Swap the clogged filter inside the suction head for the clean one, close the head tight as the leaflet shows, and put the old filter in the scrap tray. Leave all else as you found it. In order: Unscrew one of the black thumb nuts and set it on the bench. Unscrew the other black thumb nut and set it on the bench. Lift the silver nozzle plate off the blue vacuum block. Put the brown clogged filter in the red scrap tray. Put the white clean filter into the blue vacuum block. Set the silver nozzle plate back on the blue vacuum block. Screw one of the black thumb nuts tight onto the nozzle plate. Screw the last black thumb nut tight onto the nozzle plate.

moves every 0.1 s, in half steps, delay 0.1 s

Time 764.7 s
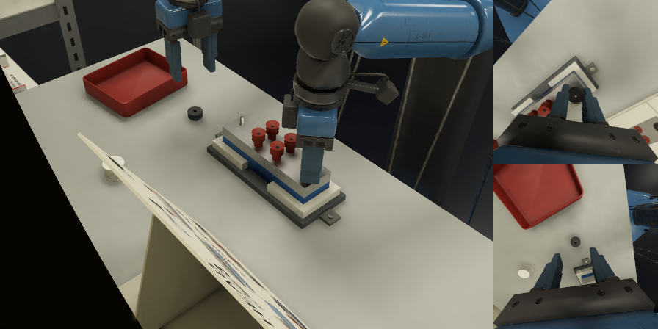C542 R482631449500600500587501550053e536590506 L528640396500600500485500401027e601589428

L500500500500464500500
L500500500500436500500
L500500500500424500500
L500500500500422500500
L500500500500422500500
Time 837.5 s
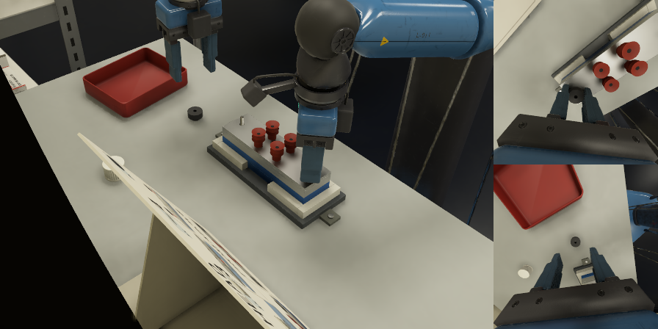C542 R482631449500600500587501550053e536590506 L528639397500600500514500599027e601589428

hold
hold
hold
hold
hold
hold
hold
hold
hold
hold
L500500500500500500515
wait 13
L500500500500512500500
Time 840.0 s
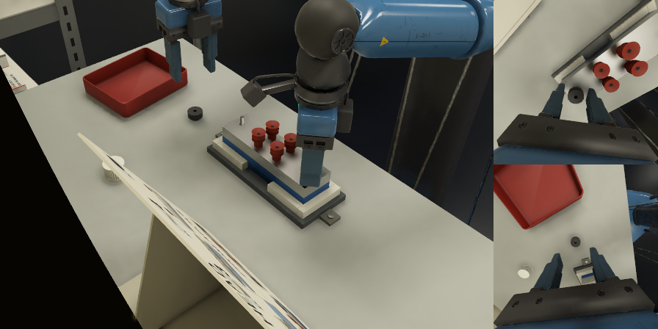C542 R482631449500600500587501550053e536590506 L528639397500600500514500599042e601589428

L500500500500536500500
L500498500500554500500
L500498500500560500500
L500500500500560500500
L500500500500560500500
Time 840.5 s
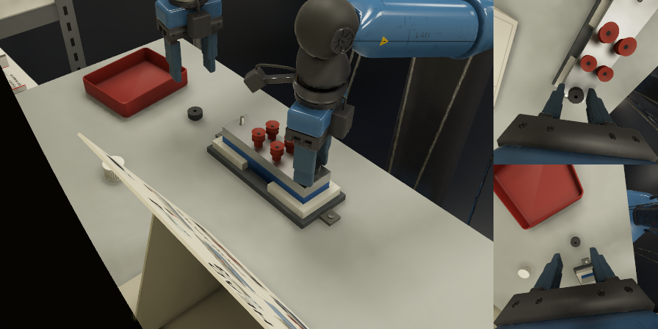C542 R482631449500600500587501550053e536590506 L528639396501600500553500585042e601589428

L500500500500560500500
L499500502500558500500
L501500503501558498500
L502498501501560498500
L501498498500560500500
